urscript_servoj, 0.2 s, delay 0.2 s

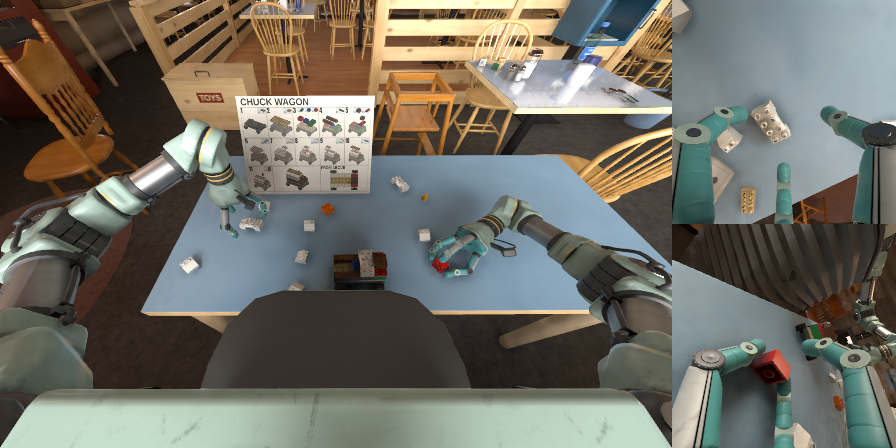R joints 50 51 -67 61 -90 134 74, 385 -280 753, -51 82 -26, 67 57 48, 47, tips 0 -32 147, 27 16 146, -27 16 147. L joints 66 44 -62 98 -152 128 173, 509 265 784, 0 0 -100, -99 16 0, 92, tips 0 54 146, 46 -27 147, -47 -27 147. Torso joints 248. Base. Head 0 52. Camera 101 -1 1277, 62 0 -79, 0 -100 0
servoj([0.8741, 0.8866, -1.1760, 1.0668, -1.5653, 2.3326, 1.2933]) # right
rq_move(170) # right
set_thumb([0.000, -0.032, 0.147]) # right
set_index([0.027, 0.016, 0.146]) # right
set_middle([-0.027, 0.016, 0.147]) # right
servoj([1.1432, 0.7654, -1.0775, 1.7169, -2.6549, 2.2423, 3.0199]) # left
rq_move(90) # left
set_thumb([0.000, 0.054, 0.146]) # left
set_index([0.046, -0.027, 0.147]) # left
set_middle([-0.047, -0.027, 0.147]) # left
set_torso([0.248])
set_base([0.000, 0.000, 0.0000])
set_head([-0.0008, 0.9006])

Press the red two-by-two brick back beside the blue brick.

servoj([0.8748, 0.9686, -1.0933, 1.2903, -1.5984, 2.1306, 1.5532]) # right
rq_move(155) # right
set_thumb([0.000, -0.036, 0.147]) # right
set_index([0.031, 0.018, 0.146]) # right
set_middle([-0.032, 0.018, 0.147]) # right
rq_move(89) # left
set_index([0.047, -0.027, 0.147]) # left
set_base([0.000, 0.000, 0.0003])
set_head([0.0016, 0.9001])
